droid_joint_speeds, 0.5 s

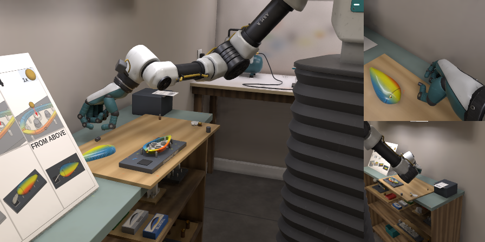R joints 0 41 92 12 -62 73, 466 -525 36, 22 13 -97, 51 -86 0, 11, tips 17 28 106, 18 66 108, 6 43 75, -10 40 66, -22 39 60. Torso joints 422. Base. Camera 1009 275 352, -71 -65 -28, -68 73 3

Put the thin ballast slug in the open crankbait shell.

[0.03, -0.11, -0.17, -0.09, 0.14, -0.05, 0.88, 0.000, 0.000, 0.000, 0.000, 0.000, 0.000, 0.000, 0.000, 0.000, 0.000, 0.000, 0.000, 0.000, 0.000, 0.000, 0.000, 0.000, 0.000, 0.000]
